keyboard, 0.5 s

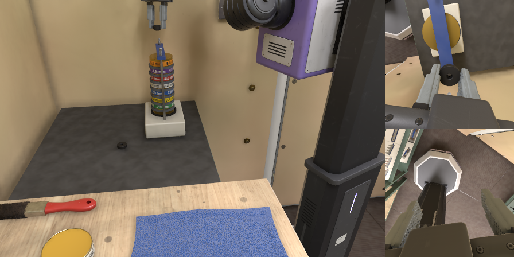R 312 213 1107, 0 100 0, 66 0 75, 94. L -122 201 1074, -4 98 -17, -98 0 21, 30. Base. Camera 1339, 0 49 87, 100 1 0

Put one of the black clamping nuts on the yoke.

L> d2 f10 w3 x10
